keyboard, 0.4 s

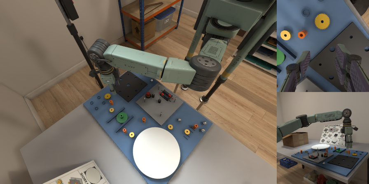R -153 562 374, 1 100 1, -2 -1 100, 46. Base. Camera 666, -4 85 52, 100 4 0

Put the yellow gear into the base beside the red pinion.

> a47 f47 s1 q3
